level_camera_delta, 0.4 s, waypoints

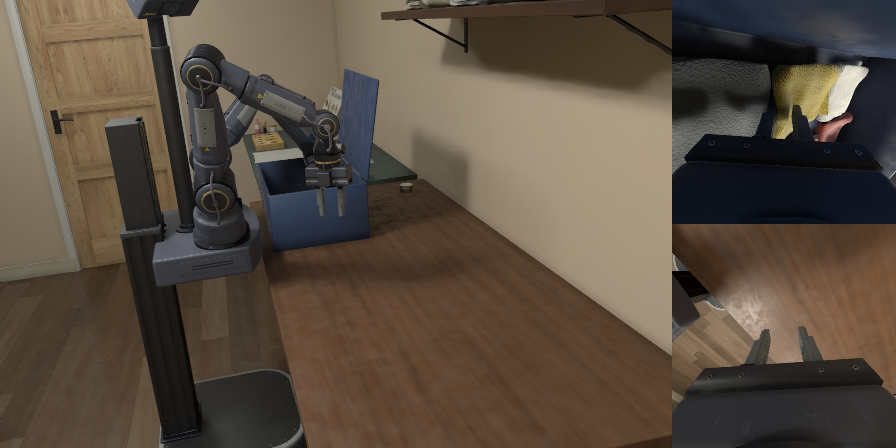R -49 479 1459, 0 100 -1, 96 0 -29, 40. L -96 667 2127, 13 81 -57, 18 -59 -79, 23. Base. Camera 711, -3 33 94, 100 8 0

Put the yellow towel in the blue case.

R500500500500500500500 L500501501500500500505 B500500500
